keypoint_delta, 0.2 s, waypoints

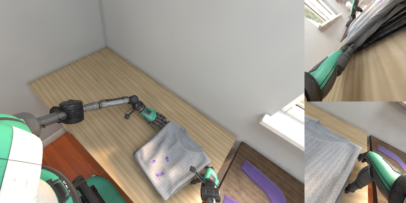R 351 855 177, -12 98 15, 77 -1 63, 96, tips 15 -13 123, 21 106 124, 4 106 125, -12 107 122, -28 104 102. L 97 887 484, 28 96 -3, -85 26 46, 29, tips 55 -104 75, 27 -143 97, 5 -153 102, -18 -145 98, -40 -123 85. Base. Camera 887, 9 79 60, 99 -11 0

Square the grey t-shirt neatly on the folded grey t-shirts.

R492500507501501499499501501t500500500i500500500m500500500r500500500l500500500 L500498500497502502504500498t501500500m500500500r500501501l500500500 B500500500
